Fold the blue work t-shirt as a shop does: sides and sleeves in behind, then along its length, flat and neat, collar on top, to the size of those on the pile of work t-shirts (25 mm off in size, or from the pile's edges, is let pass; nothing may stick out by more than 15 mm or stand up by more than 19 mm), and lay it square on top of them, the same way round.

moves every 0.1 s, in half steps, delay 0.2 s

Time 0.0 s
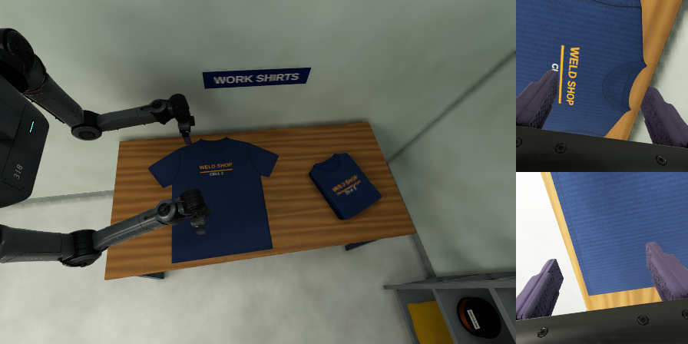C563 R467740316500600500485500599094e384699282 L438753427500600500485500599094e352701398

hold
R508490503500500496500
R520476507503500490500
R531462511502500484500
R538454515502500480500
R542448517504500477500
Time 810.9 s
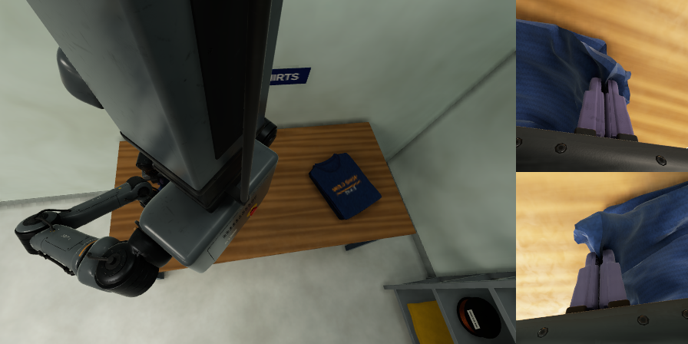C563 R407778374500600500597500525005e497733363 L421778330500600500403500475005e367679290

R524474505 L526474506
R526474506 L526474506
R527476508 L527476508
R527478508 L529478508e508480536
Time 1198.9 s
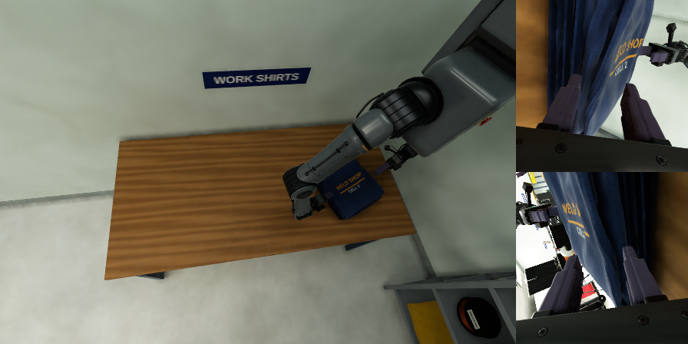C563 R694788399422542454537591522046e752679445 L622788362578542546537409521046e555678333

R504502479 L517504482
L509502490
R503500497
hold
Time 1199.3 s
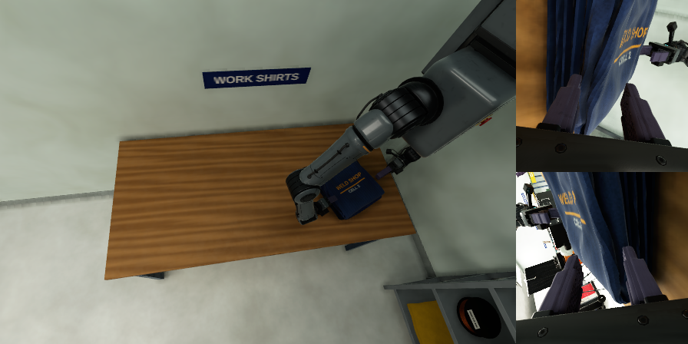C563 R695788394422542454536591522046e752679443 L625788358578542546537409521046e557680331

L500500500
hold
R497502499 L503500501
R495502498
R495502498 L503502503
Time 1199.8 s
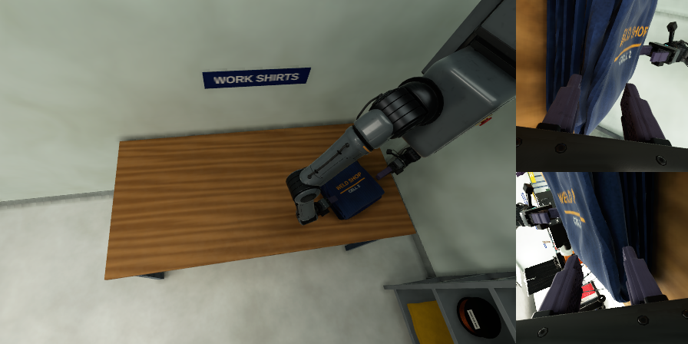C563 R695789394422543454537591522046e752680443 L626788358578542546537409521046e557680331

R495502498 L505502502
R495500498499502498500 L505502502
R494500496 L505500502
R494502496 L505500502
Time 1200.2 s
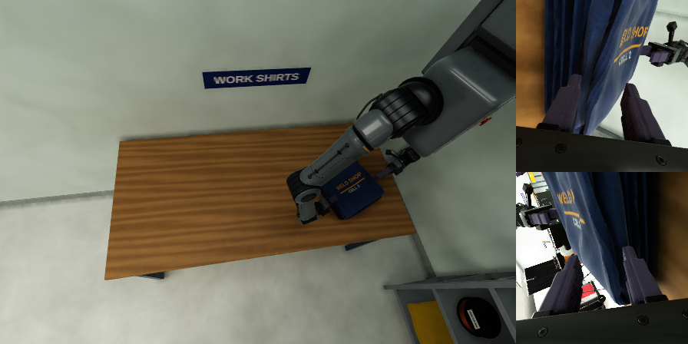C563 R694789394422543455537590521046e752680442 L627789359578542546537409521046e558680331

R492502497 L505502502
R492502497 L505502502
R491500495 L508500503
R491500495 L508500503500502500500
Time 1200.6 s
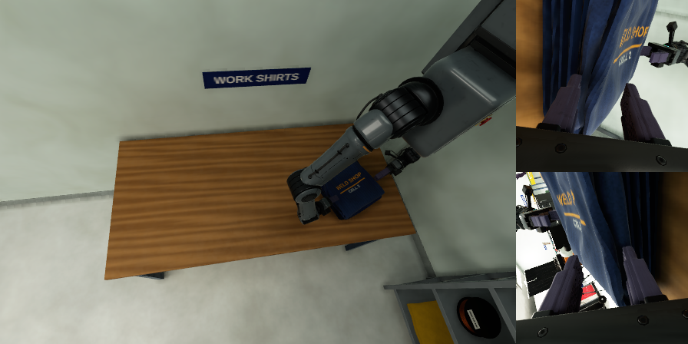C563 R693789393422543455537590521046e751680442 L628789360578542546537409521046e558680332

R491500495 L508500503
R492500497 L507500506
R491500495 L507500506
R491500495 L507500506
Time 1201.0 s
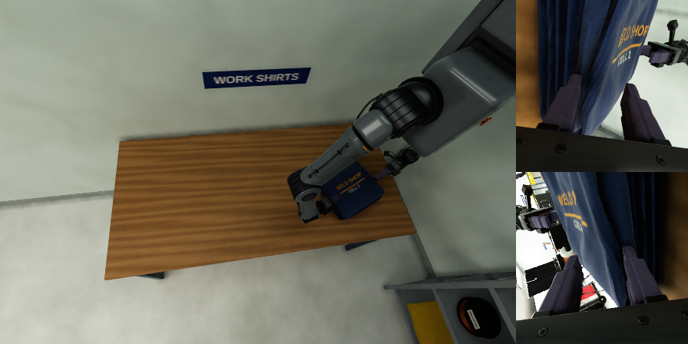C563 R691789392422543455537590521046e750681442 L630789360579542545537409521046e558681332

R491500495 L508500503
R491500495 L508500503
R491500495 L509500505
R491500495 L507500506
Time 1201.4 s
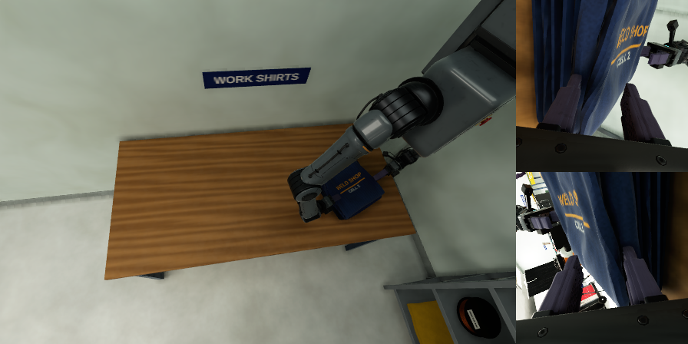C563 R689789391422543455537590521046e750681441 L631789361579542545537409521046e559681333

R491498495 L506500504
R491498495 L506500504
R492500497 L508500503
R492502497 L506500504
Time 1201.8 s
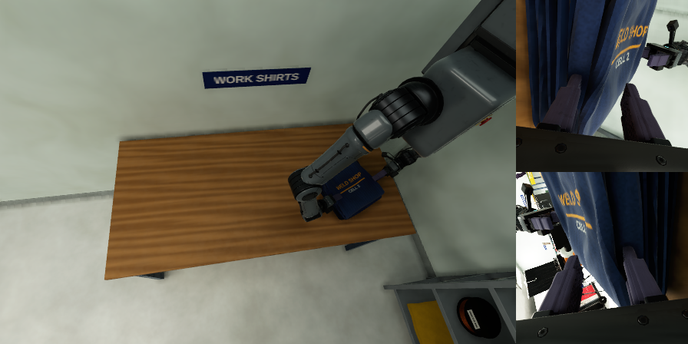C563 R687789390422543455537590521046e749682441 L633789362579542545537409521046e559682333

R492500497 L505500502
R494500496 L505500502
R495500498 L506500504
R494500496 L506500504
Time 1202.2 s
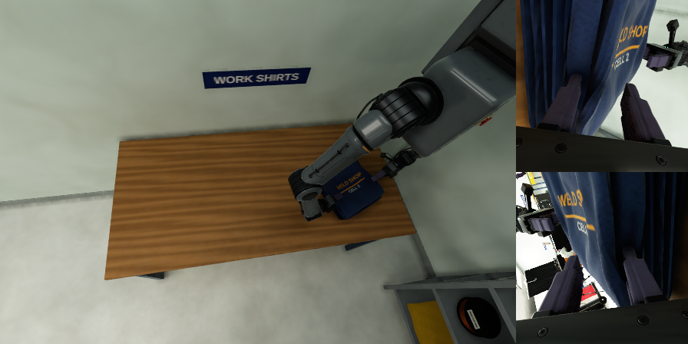C563 R685789389422543455537590521046e748682441 L634789363579542545537409521046e560682334

L503500503
hold
R499500498
hold
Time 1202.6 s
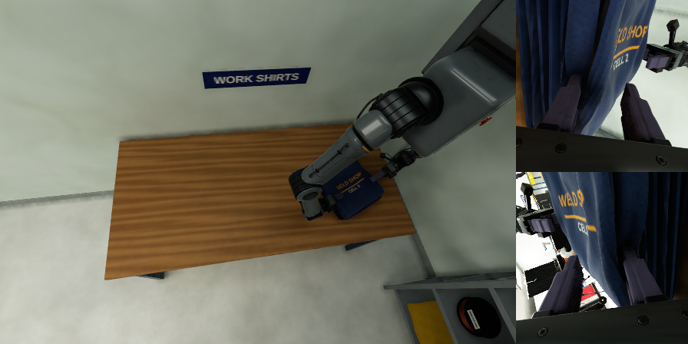C563 R685789388422543455537590521046e748682441 L635789363579542545537409521046e560682334

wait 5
R500502500 L500502500
hold
R497502499 L503502501
R497502499 L503502501
R500504500499500503500 L500502500
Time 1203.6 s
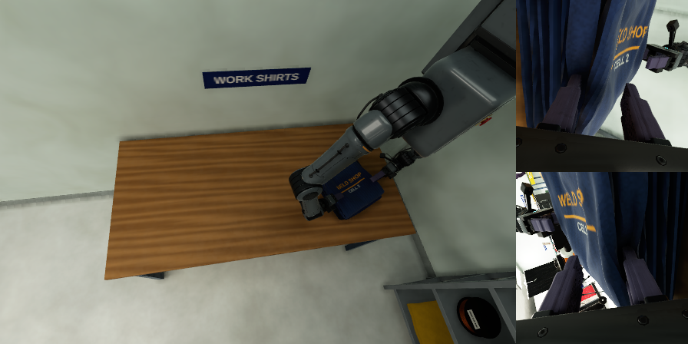C563 R685789388422543455537590521046e748683440 L635789364579542545537409521046e560682334

R500504500 L500502500
L500504500
R497504499
L500504500
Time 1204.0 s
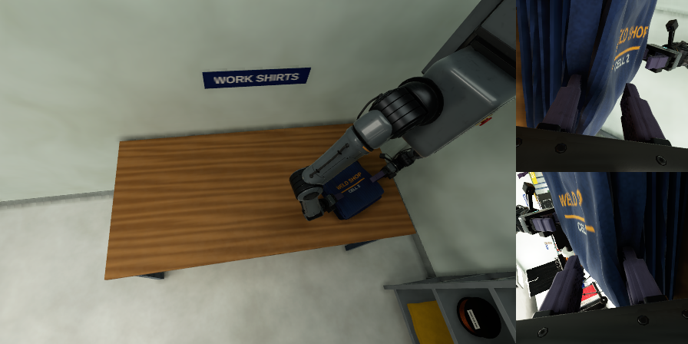C563 R685790388421542455536591521046e747683440 L635790364579542545537409521045e561683334

R497504499 L500504500498498501500
R497506499 L501506502
hold
R500500500 L500500500500500500500
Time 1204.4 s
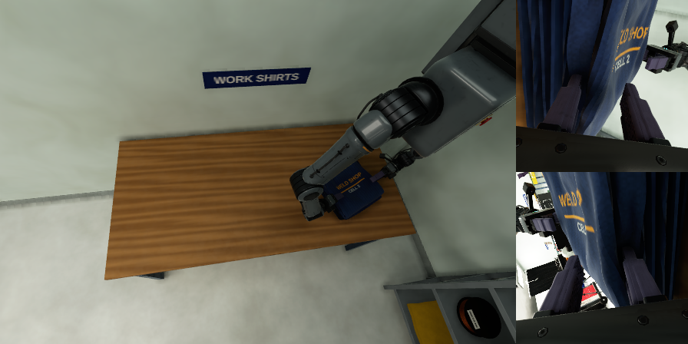C563 R685790388421542455536591521045e747683439 L635790364578542546536409522044e561683334

hold
R497502499
hold
hold
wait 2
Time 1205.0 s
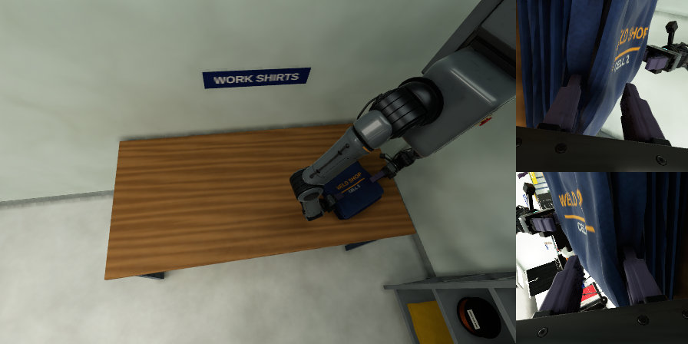C563 R685790388421542455536591521046e747683440 L635790364578542546536409521045e561683334

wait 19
R500498500 L499498498
R500494500 L499496498500502500500
R503494501 L497494497
R506494504 L495494498
R510496504502500499500 L491496495
R512496508 L490496496
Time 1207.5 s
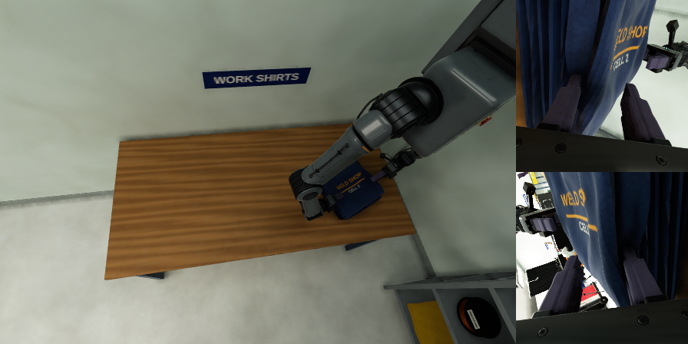C563 R685789388421542455536591521046e748682441 L634789363579542545537409521046e559682334

R514496507 L489496494
R515498509 L486498493
R516498508 L486498493
R516496508 L486496493
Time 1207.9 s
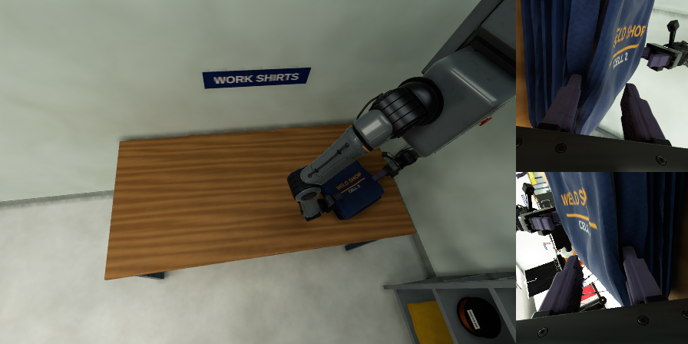C563 R688788390422543455537590521046e750681442 L632788362579542545537409521046e558681333

R514496507 L488496492
R514498507 L488496492
R514498507 L488496492
R515496509 L487496495
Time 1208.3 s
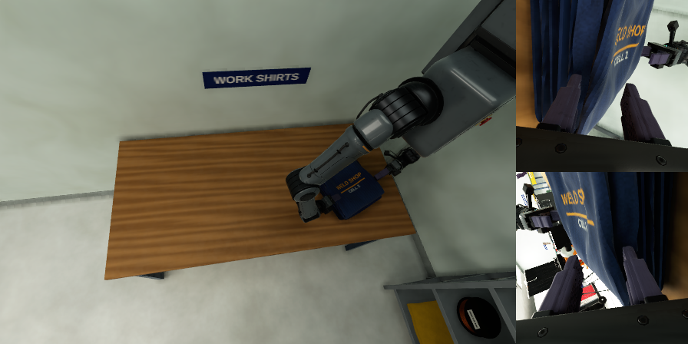C563 R691787392422543455537591521046e752680443 L629787360579542545537409521046e556679332

R514496507 L489498494
R512498508 L489498494
R511498506 L489498494
R511498506 L490498496
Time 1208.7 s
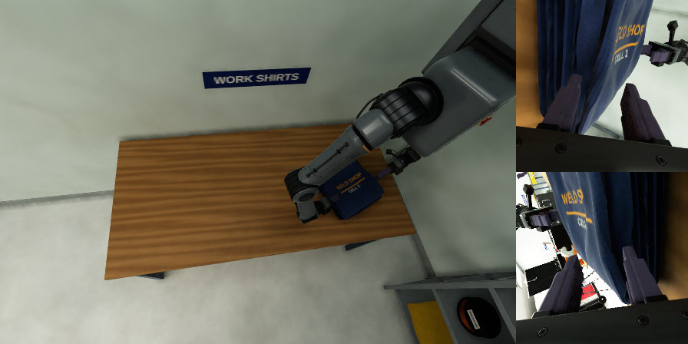C563 R694786394422543455537590521046e753678444 L627786359579542545537409521046e555678331

R509498505 L492498497
R509498505 L494498496
hold
L499500498
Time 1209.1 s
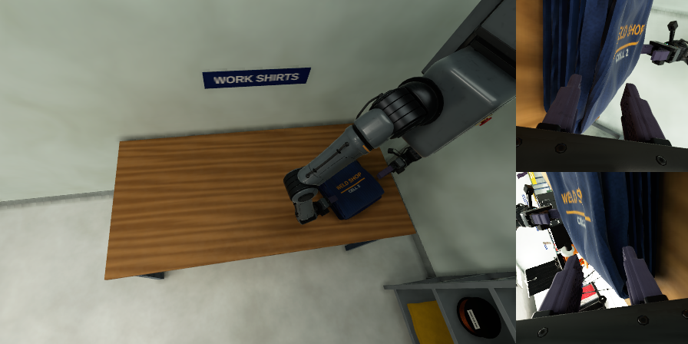C563 R696786395422542455537591521046e754677444 L624786358579542545537409521046e554677330

hold
hold
R498494501501500497504 L501494502498500505505
R496486500503500492503 L502486504495500509504
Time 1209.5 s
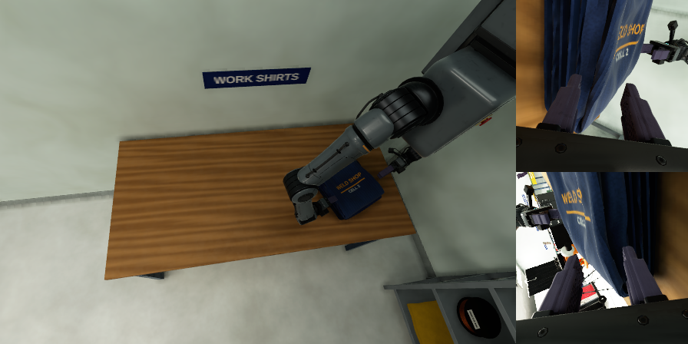C563 R697786395422543455537591521046e754677444 L624786357579542545537409521046e554677330

R494482500504500490500 L500482504495500509500
R494480502506500489504 L501480502496500510503
R494478502506500489500 L501478502494500511500
R496478500506500489503 L500476504492500512504
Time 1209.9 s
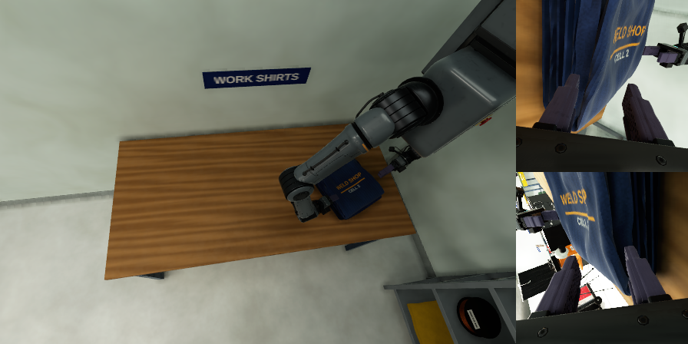C563 R695782395425550457543587525050e758673449 L624782358575549543543413524050e548672330

R494476500508500488500 L502476504493500514500
R494474502507500486503 L502476504493500514505
R494474502507500486500 L502474504491500515500
R494474502509500485500 L500472504491500515503
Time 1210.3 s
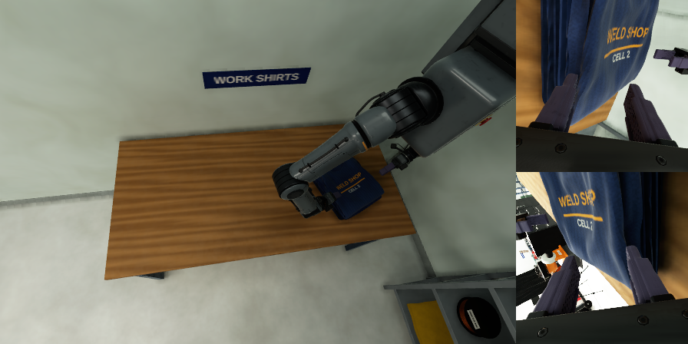C563 R694777395430559460551581529056e761667453 L625777359570559540551419529055e542666329

R494474502508500484500 L499472503491500515500
R494474502508500484505 L500474504492500516500
R495472504510500483500 L500474504492500516500
R497472503510500483500 L499474503490500517505
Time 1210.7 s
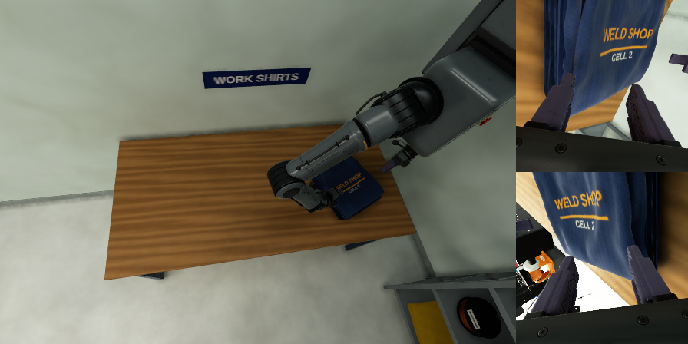C563 R693771396438570464560572535061e764662456 L624771360562570536561429535058e538660327

R497474503510500483500 L497474503490500517500
R497476503508502482505 L497474503490498517503
R497476503504510483500 L496474502488490513500
R500476506500520485503 L497476503487478510503
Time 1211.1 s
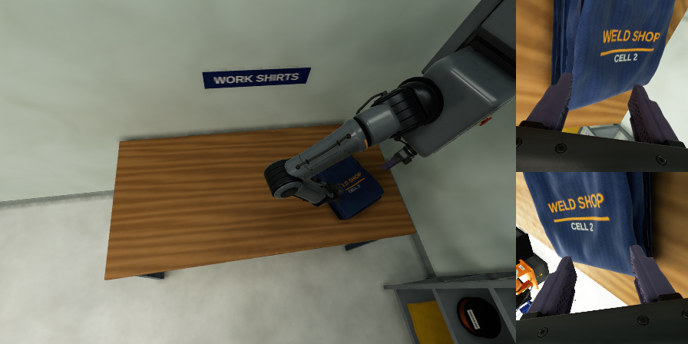C563 R692765397448580470570560539066e767658458 L624765360552580530569440540066e536656326

R500474504498528486500 L497476503485470506500e499492492
R498474505497534486503 L499474503486468503500
R499476507496534484500 L495474504486466503500
R500476506496534484500 L496476502484466504505
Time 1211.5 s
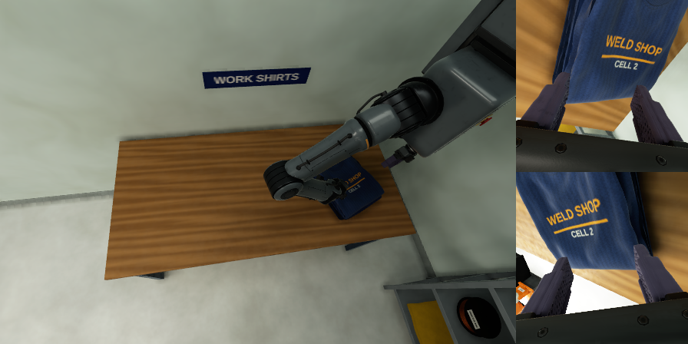C563 R692759398452585479582552523072e769655456 L623759361541586531562449560069e535654323

R500476506497534486500 L497476503486466503500
R500476506497534486505 L496476502486466503503
R500476504497534486500e501506491 L496476500484466504500
R500478504497534486503 L494478502487466505500
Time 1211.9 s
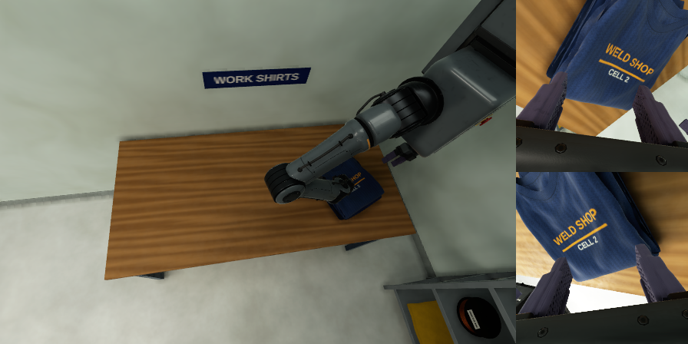C563 R692754399458590488591542499077e771655454 L622754361531590530545458579077e536653320

R500480506497534486500 L496478502487466505500
R502480506496534484500 L498478501486468503505
R500480504496532484500 L496480502486468503500
R500480504497532486504 L496482500486468503500
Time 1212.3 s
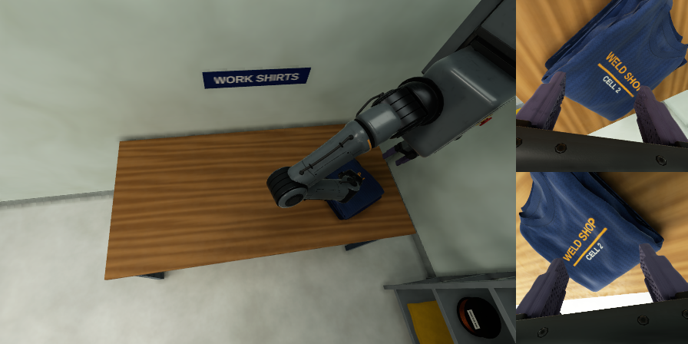C563 R693749401466594495591531474080e771656452 L621749362521594526524469592082e538654318

R502482506497532486500 L497482499486468503500
R502482506497530488500 L497482499486470503504
R502484504497530488500 L496484500487470505500
R502484504498530486504 L496486500487470505500e518526506
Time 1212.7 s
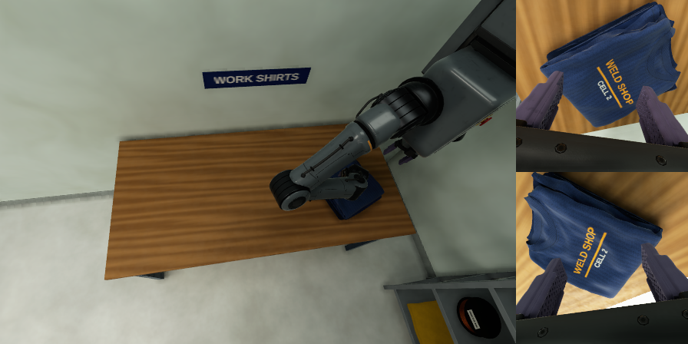C563 R693745402475597499585521452084e771659448 L621745361513597520501479598086e541657317

R502486504498528486500 L497486499489472505500e518528508
R500488504497526488500 L496486500489474505504e522530502
R502490506498526490500 L497488499488474503500e527532502
R504490505498524490503 L496490500491476504500e531536507
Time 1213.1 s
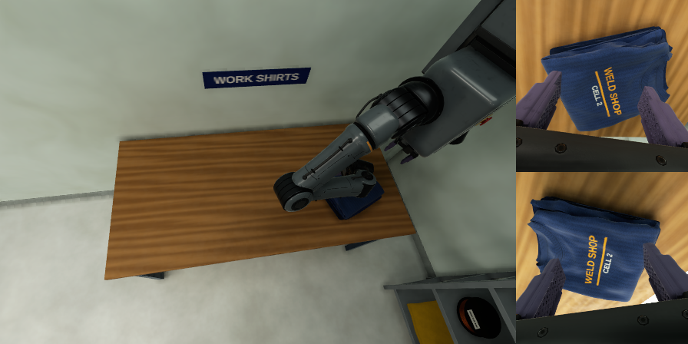C563 R693742402485599501574512434088e769665441 L620741361506599513480488597090e545663318

R503492503499518492500e491524452 L495494498493482503500e534534503
R501494502500514494500e497518441 L502496499494486502500e545530484
R500496500498514494500e503510428 L500496500494486502500e571522447
R500496500498512494500e509500416 L504496505496488500500e595512416
